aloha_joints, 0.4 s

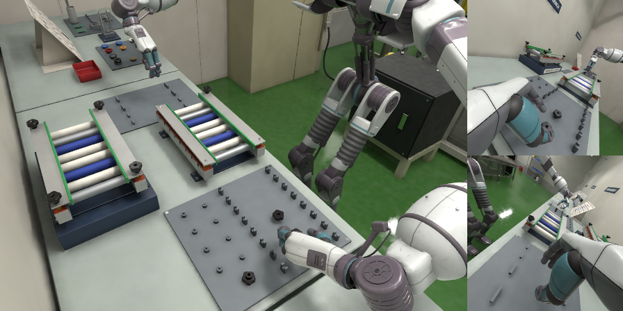R joints 99 68 -82 86 122 -76 -79, 671 -430 126, 0 0 -100, 0 100 0, 52, tips 21 22 153, 34 94 155, 9 94 154. L joints 76 67 -69 68 147 -76 -38, 642 454 59, -46 -65 -60, -81 59 -2, 24, tips 21 -28 153, 22 -89 155, 8 -55 93. Torso joints 484. Base. Camera 1034 774 723, -40 -64 -66, -85 53 0
[1.322, 1.171, -1.213, 1.190, 2.569, -1.318, -0.664, 0.20, 0.021, -0.028, 0.153, 0.022, -0.089, 0.155, 0.008, -0.055, 0.093, 1.727, 1.194, -1.429, 1.503, 2.121, -1.323, -1.375, 0.43, 0.021, 0.022, 0.153, 0.034, 0.094, 0.155, 0.009, 0.094, 0.154, 0.484, 0.000, 0.000, 0.000]

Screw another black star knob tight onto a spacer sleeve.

[1.331, 1.184, -1.202, 1.210, 2.563, -1.322, -0.641, 0.20, 0.021, -0.027, 0.153, 0.022, -0.088, 0.155, 0.008, -0.055, 0.093, 1.727, 1.194, -1.429, 1.504, 2.121, -1.323, -1.374, 0.43, 0.021, 0.022, 0.153, 0.034, 0.093, 0.155, 0.009, 0.093, 0.154, 0.484, 0.000, 0.000, -0.001]
